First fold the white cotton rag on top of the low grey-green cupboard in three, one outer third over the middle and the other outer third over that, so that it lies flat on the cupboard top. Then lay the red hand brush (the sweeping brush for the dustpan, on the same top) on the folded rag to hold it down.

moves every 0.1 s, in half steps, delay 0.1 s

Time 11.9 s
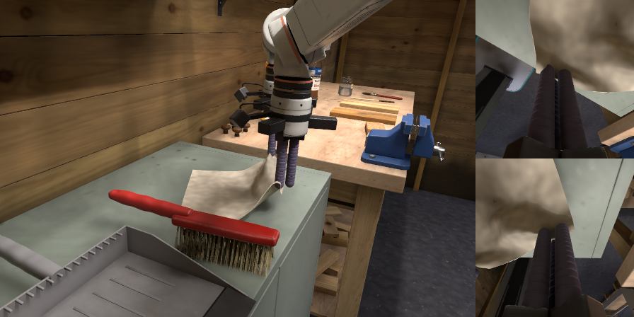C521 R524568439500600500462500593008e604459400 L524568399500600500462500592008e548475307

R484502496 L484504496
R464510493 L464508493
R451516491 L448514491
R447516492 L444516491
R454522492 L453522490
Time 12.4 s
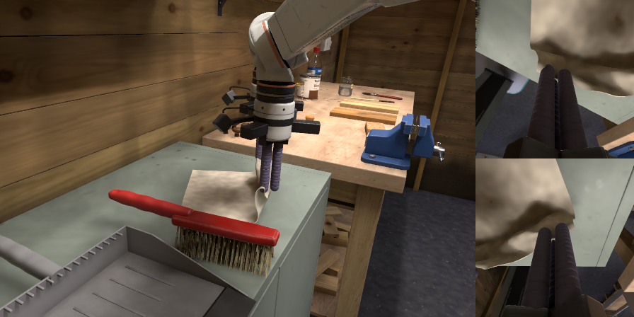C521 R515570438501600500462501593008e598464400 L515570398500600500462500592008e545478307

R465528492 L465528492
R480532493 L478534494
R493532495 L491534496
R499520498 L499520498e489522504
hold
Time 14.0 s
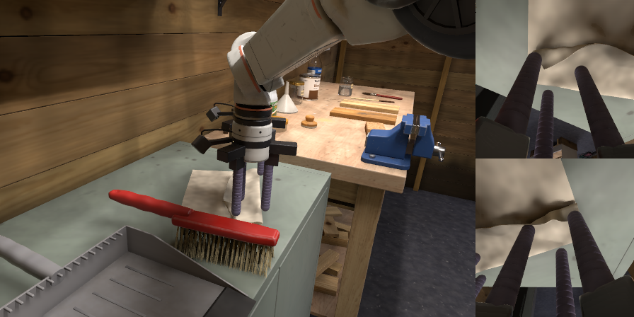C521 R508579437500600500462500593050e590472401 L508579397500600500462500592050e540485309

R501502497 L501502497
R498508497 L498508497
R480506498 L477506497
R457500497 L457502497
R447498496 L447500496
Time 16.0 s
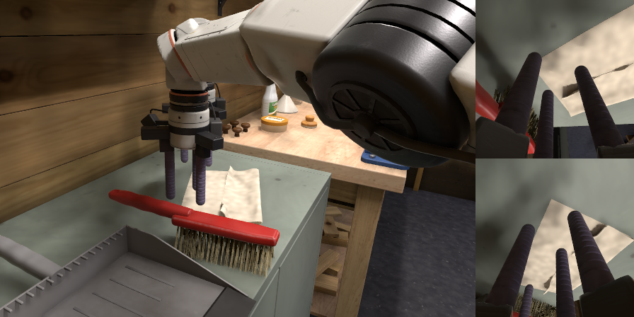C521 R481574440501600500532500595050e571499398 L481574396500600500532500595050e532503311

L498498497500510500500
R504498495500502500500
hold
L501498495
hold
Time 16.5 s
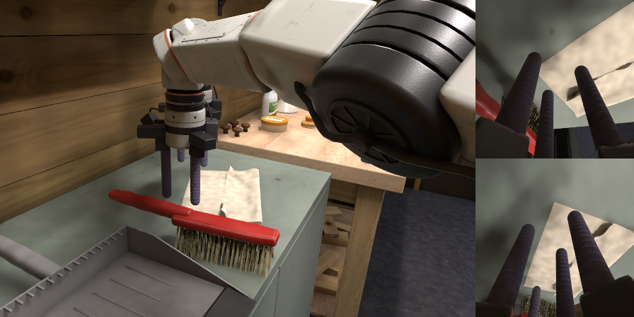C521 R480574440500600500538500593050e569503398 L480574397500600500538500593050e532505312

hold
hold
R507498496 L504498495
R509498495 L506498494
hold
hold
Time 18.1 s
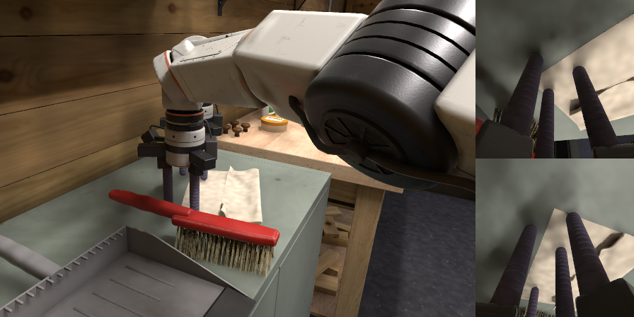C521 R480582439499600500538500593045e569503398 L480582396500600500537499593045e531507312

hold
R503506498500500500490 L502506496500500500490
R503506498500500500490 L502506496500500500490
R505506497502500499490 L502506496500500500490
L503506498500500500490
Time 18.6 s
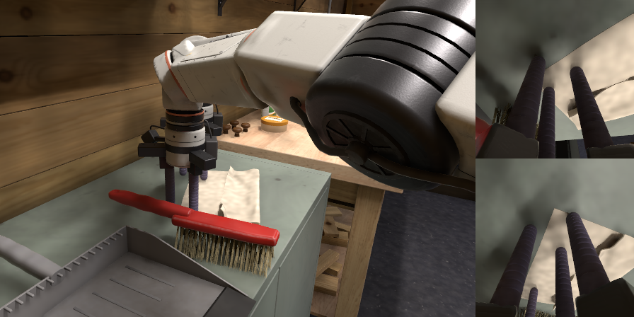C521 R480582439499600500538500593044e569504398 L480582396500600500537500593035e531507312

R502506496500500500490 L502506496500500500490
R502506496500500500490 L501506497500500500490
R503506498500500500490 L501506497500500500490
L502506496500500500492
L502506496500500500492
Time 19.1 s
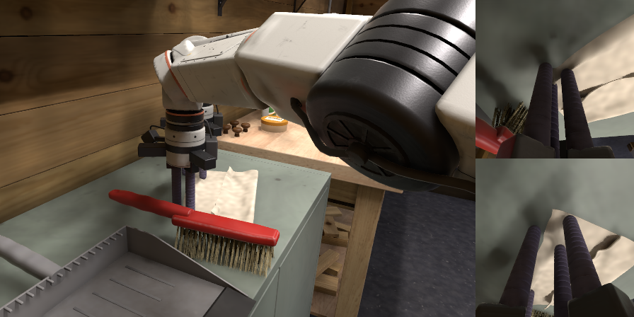C521 R480582439499600500538500593035e569503398 L480582396500600500537500593015e531508312

hold
R503506498502500499490
R503506498502500499490
R503506498500500500492
R503506498500500500492
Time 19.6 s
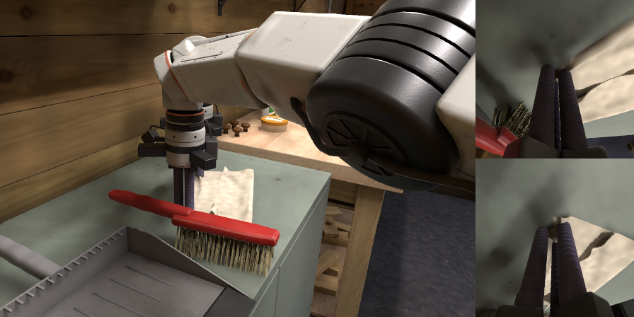C521 R480582439500600500538500593015e569503398 L480582396500600500537500593009e531508312

hold
hold
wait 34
R511498498 L508498498
R520484498 L518484499
R527468496 L526468501
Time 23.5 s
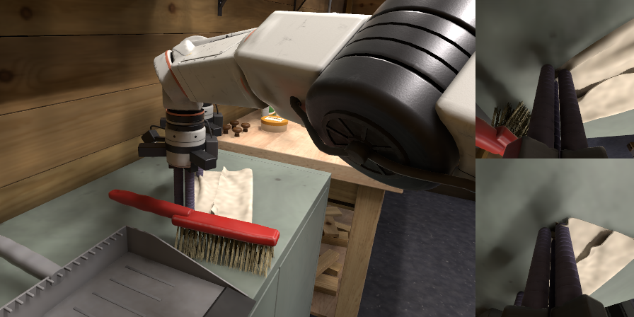C521 R480582439500600500538500593009e570502398 L480582396500600500537500593009e531507312

R534454492 L533456501
R541454490 L538454498
R544460493 L543462498e504474486
R543470494 L543472498
R539478496 L537480497
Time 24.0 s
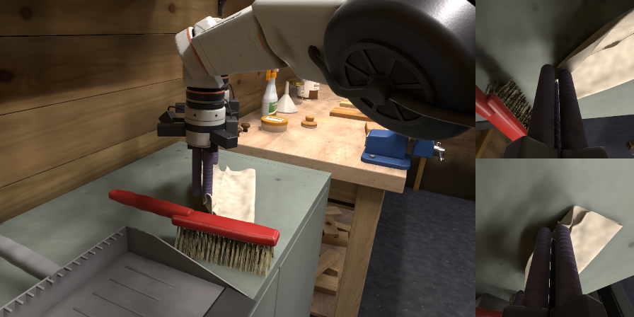C521 R490573438499600500538500593009e577484396 L489572397500600500537500593009e532496308

R529486497 L529486497
R513492499 L514492496
hold
R501500497
hold
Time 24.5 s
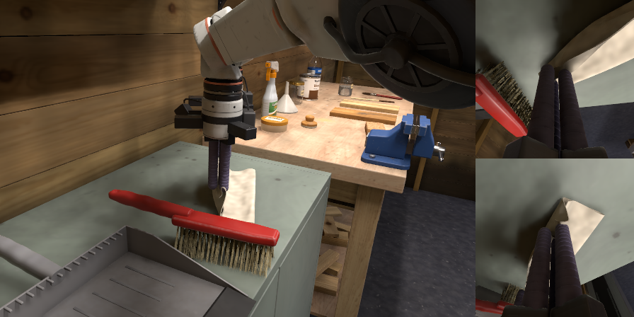C521 R495570438499600500538500593009e581478395 L495570397500600500537500593009e533492307

hold
hold
R499496498
hold
hold
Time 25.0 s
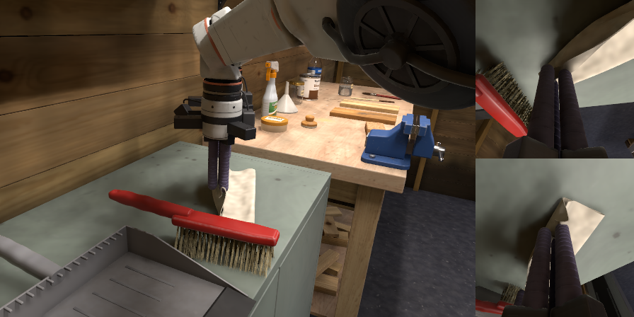C521 R495570438500600500538500593009e581478395 L495570397500600500537500593009e533492307

hold
hold
R519502496 L514504496
R533508497 L526512497
R538516498 L529520497
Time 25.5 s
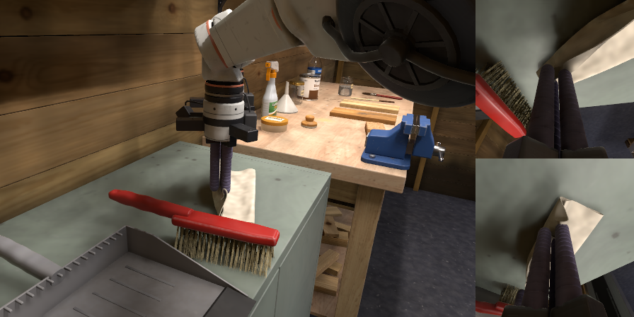C521 R497571438500600500538500593009e581477395 L497571397500600500537500593009e533491306

R535526496 L524526498
R521532497 L516532495
R510530497 L507528496
R504518495 L502516496
hold
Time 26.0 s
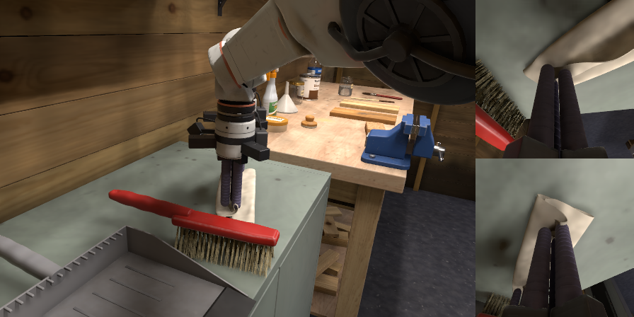C521 R503578438500600500538500593009e584474395 L501578397500600500537500593009e533491306

hold
hold
hold
hold
R499500498 L499498498
L499498498
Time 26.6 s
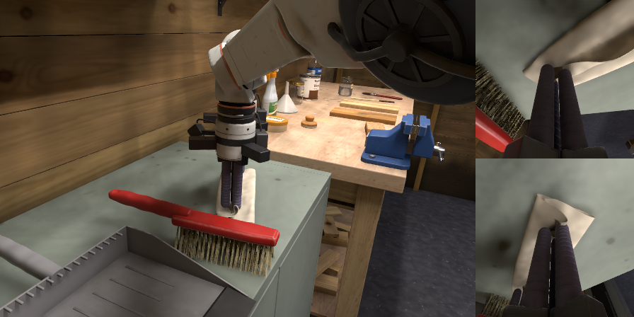C521 R503578438500600500538500593009e584474395 L501578397500600500537500593009e533491306

hold
hold
hold
R501498497500500500540 L501498497503500501540
R501498497500500500540 L501498497503500501540
R501498497500500500540 L501496497500500500540
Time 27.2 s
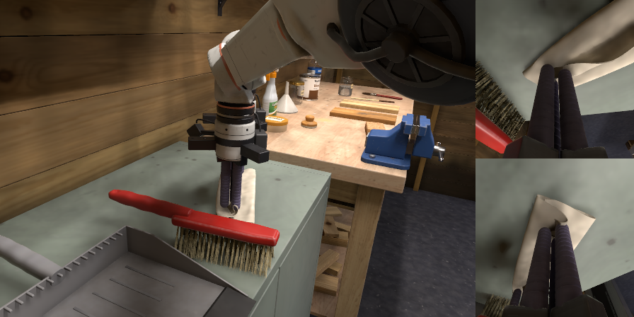C521 R503579438500600500538500593009e584474395 L501579397500600501537499593009e533491306

R501498497500500500534 L501498497500500500540
L502498496500500500522
L502498496
R501500497 L499500498
R496506498 L496506498
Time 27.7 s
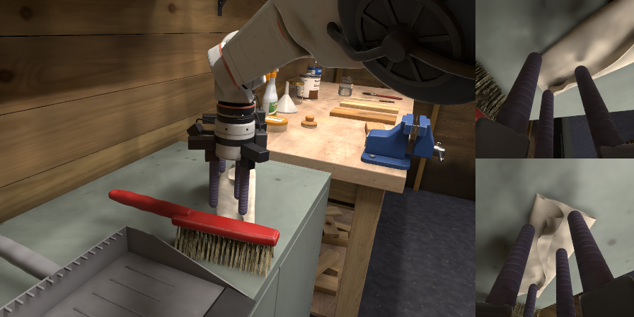C521 R503579438500600500538500593050e583475395 L501578397500600501537499593050e533491306

R505508497 L505508497
R527504496 L526506497
R545498494 L544500495e502492496
R551496496 L550496494
R549498497 L547498493
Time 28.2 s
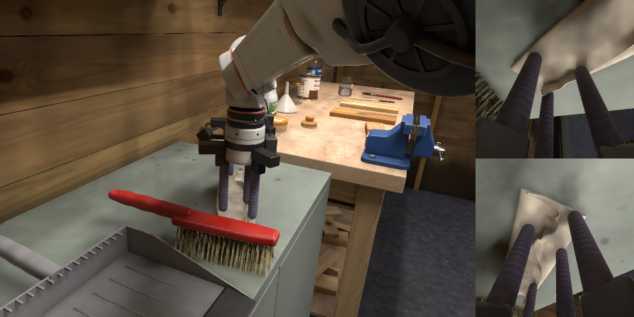C521 R509581437500600500538500593050e586472395 L507580397500600501537500593050e534489306

R546500496 L546500496
R543492498 L544494493
R540478502 L540478488
R533466504 L532466488
R525462504e513486495 L525464488e501486490
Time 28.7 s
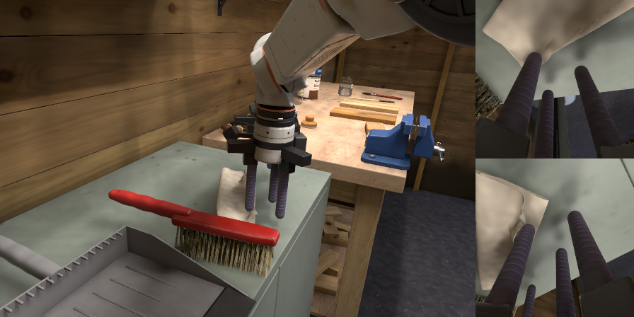C521 R521578438500600500538500593050e594464394 L518578395500600501537499593050e537482304

R515472503 L515472489
R504488500
hold
R502498499
hold
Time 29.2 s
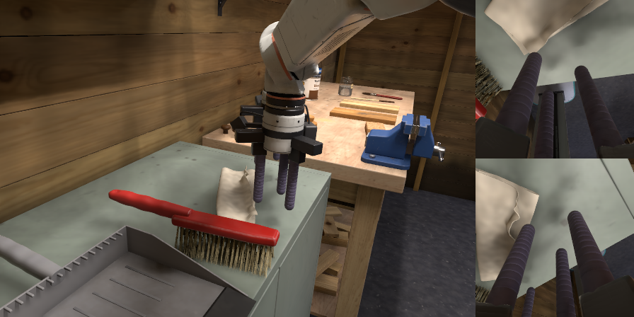C521 R523574439500600500538500593050e597461393 L521573394500600501537499593050e538479301

R491496496500502500480
R466500494500508500500
R440504493500512500500
R422504492502516499500
R419504492502518499500
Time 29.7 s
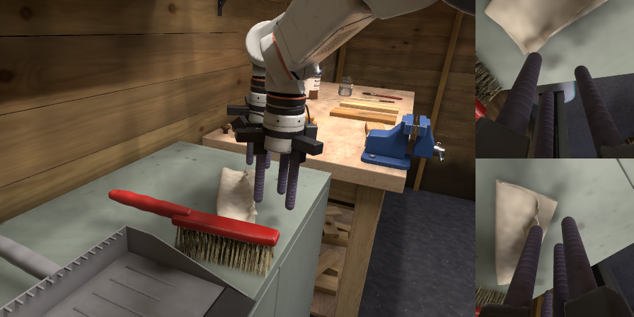C521 R514574438500600500544500590030e592465393 L521573394500600501537499593050e538479301

R423504491501518502500
R443510494501514502500 L502496496
R472520496
R501524497
R524518498
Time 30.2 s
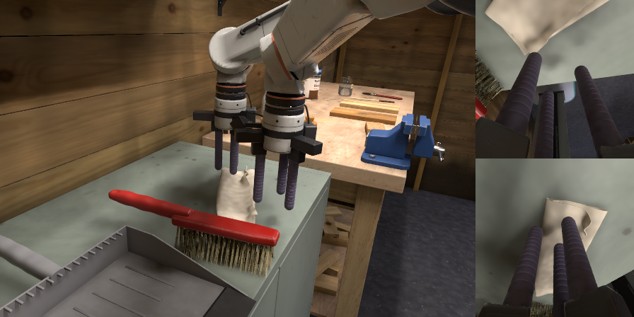C521 R498578437501600500554499584030e579478393 L521573394500600501537499593050e538479301

R542510496
R551502496
R554500494
R555498496
R551490496
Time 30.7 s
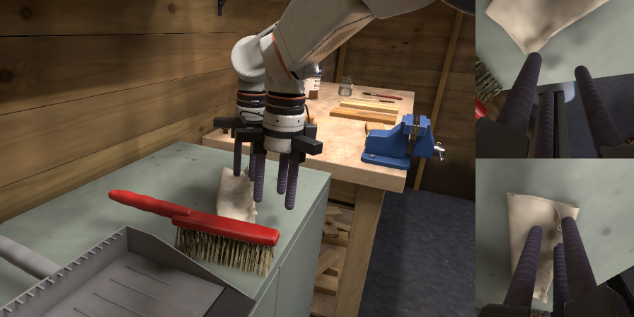C521 R510581437500600500554500584030e585471392 L521573394500600501537499593050e538479301

R544476495
R530464496
R517454497
R507462496
R502482496
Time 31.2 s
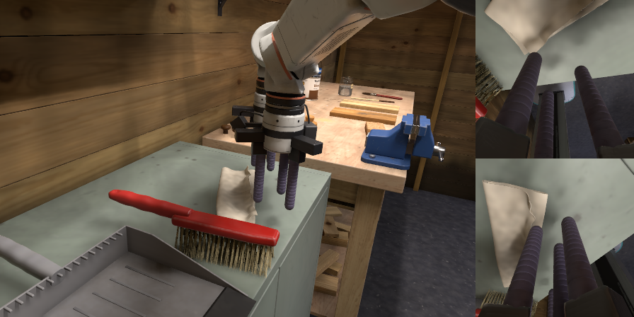C521 R519573436500600500554500584030e593462390 L521573394500600501537499593050e538479301

R501494497
hold
hold
hold
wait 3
R514490508 L493486488500500500524
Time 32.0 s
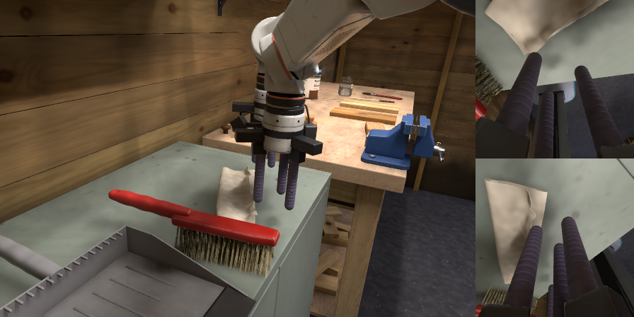C521 R519572436500600500554500584030e593462389 L521573394500600501537499593050e538479301

R528480521 L483474475
R544470532 L473462458500498500500
R556466541500500500500 L465460444500496500500
R560460548 L453468435500496500500e477488449
R561460550 L450482430e472496447
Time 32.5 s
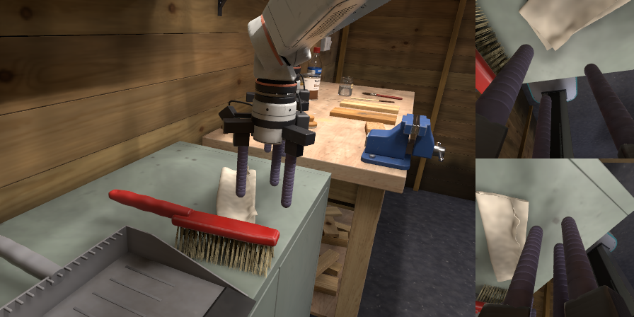C521 R528567444500600500554500584030e600458392 L515566386500600501536499593074e537474293

R559462549 L447494429497496499500e474498451
R556466544 L453502435e478502458
R545472534 L466508450500498500500
R532480523 L477506465500498500500
R516488512 L486502480
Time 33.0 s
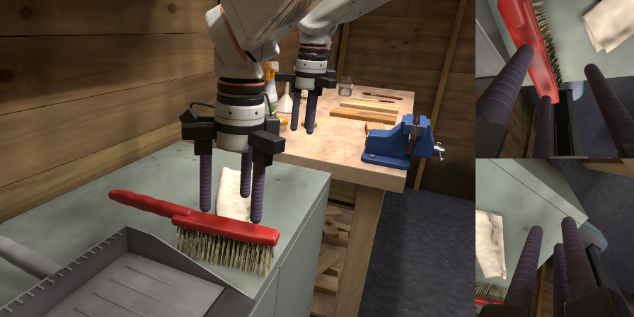C521 R543557456500600500554500584030e612453397 L502565369500600500533500594074e530472279

R505496501
hold
hold
hold
hold
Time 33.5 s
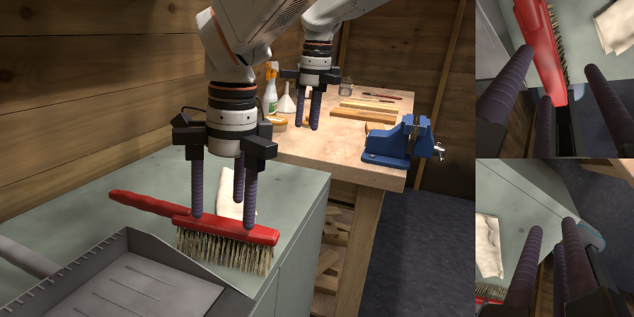C521 R545556458500600500554500584030e613453398 L500566367500600500533500594074e530472278

L503498498
hold
hold
hold
L501512497
L499526498500498500500
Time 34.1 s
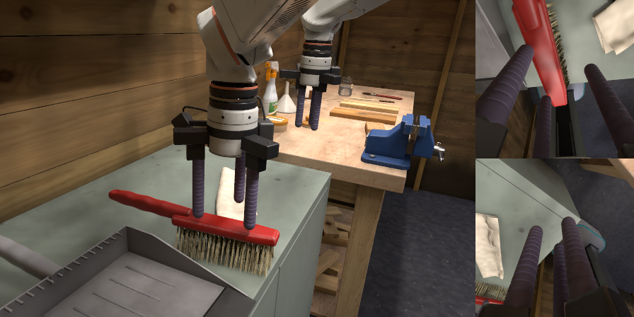C521 R545556458500600500554500584030e613453398 L500566367500600500533500594074e530472278

L499530498
L499526498
L501516497
hold
hold
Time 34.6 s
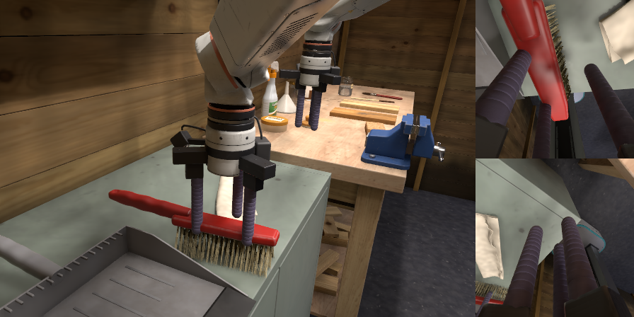C521 R545556458500600500554500584030e613453398 L500573368500600500532500595074e529474280

hold
L501498497501500502466
hold
L502498496500500500500
hold
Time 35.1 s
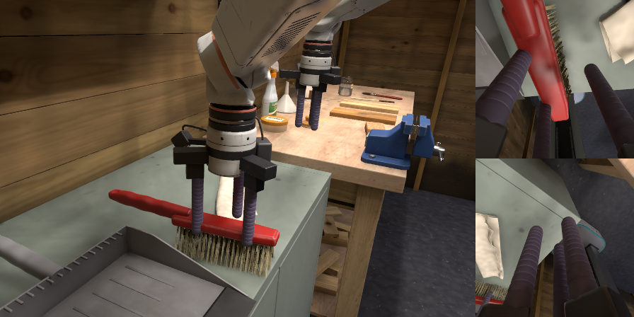C521 R545556458500600500554500584030e613453398 L500573367500600500532500595069e529474279

hold
hold
L501494497
L501474497e496502498
L500454500500502500500
L502450508500508500500
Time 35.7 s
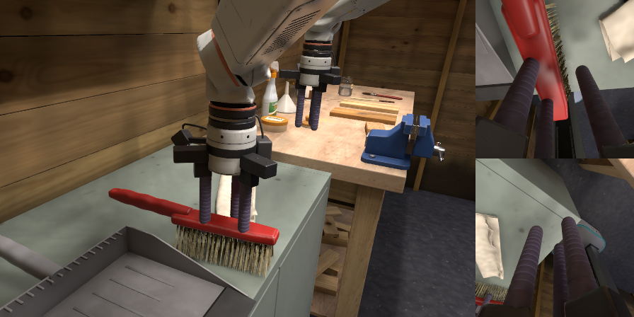C521 R545556458500600500554500584030e613453398 L500571367500600500532500595052e529474279

L505458520500518500500
L505474532501526502500
L506490538501532502500
L508498542500536500500
L506498543500536500500e490538538
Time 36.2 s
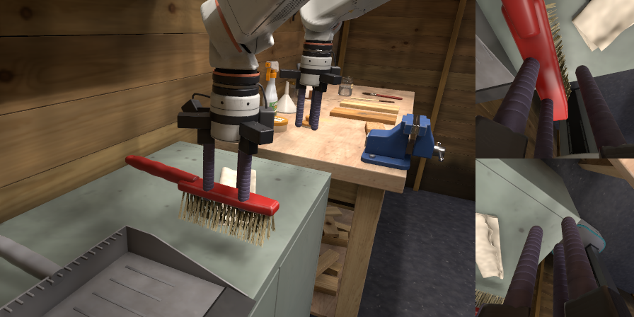C521 R545556458500600500554500584030e613453398 L501563375500600500550500587052e530475283

L507498544501536502500e492538537
L506498543501536502500
L508498542503536501500
L508498542503536501500
L508498542501536502500
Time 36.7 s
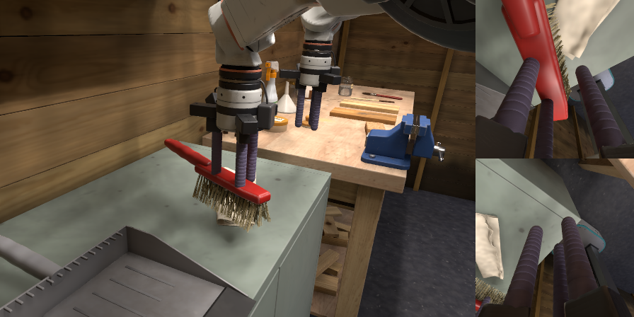C521 R545556458500600500554500584030e613453398 L502563387500600500577500564052e529483293

L508498542501536502500
L506498543501536502500
L506500543501536502500
L509500543500536500500
L508500542501534502500
